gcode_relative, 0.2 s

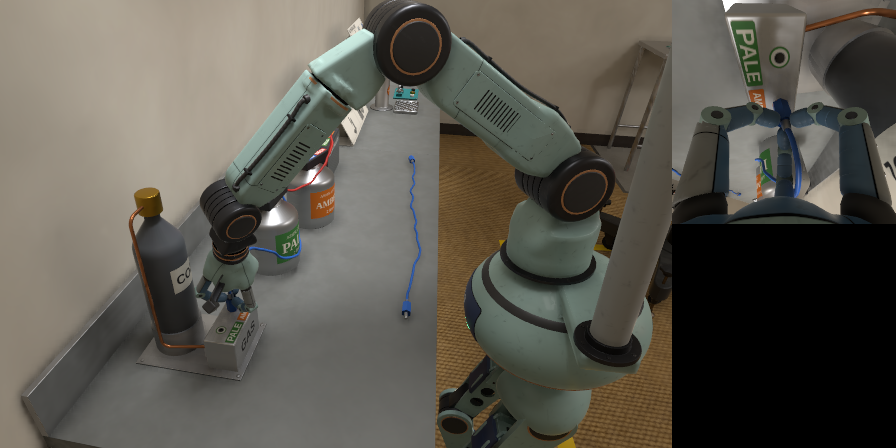R 555 151 920, 21 -24 -95, 84 -46 30, 13, tips 0 -14 130, 12 9 131, -13 8 132. Base. Camera 228 778 1516, 16 -83 -53, -98 -20 1

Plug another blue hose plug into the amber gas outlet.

G91 G1 X-0.5 Y0.7 Z10.3 A0.1 B-0.3 C0.0 S0.0
M100 (thumb) 0.0 -3.8 2.2
M100 (index) 4.8 3.5 3.9
M100 (middle) -5.2 2.5 4.4
